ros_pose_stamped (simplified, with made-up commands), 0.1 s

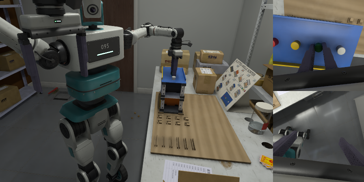R 371 -347 489, 0 0 -100, 0 -100 0, 128. L 274 467 251, 0 0 -100, 74 -67 0, 23. Base. Camera 833 -583 684, -58 69 -44, 77 64 1
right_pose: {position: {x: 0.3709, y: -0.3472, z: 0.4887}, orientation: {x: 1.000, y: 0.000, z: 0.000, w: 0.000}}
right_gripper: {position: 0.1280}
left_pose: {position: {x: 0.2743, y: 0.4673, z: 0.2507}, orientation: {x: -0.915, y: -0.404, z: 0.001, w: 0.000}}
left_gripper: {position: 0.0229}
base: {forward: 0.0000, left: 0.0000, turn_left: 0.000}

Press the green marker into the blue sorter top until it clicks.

right_pose: {position: {x: 0.3707, y: -0.3475, z: 0.4884}, orientation: {x: 1.000, y: 0.000, z: 0.000, w: 0.000}}
left_pose: {position: {x: 0.2740, y: 0.4667, z: 0.2479}, orientation: {x: -0.915, y: -0.404, z: 0.001, w: 0.000}}
left_gripper: {position: 0.0369}
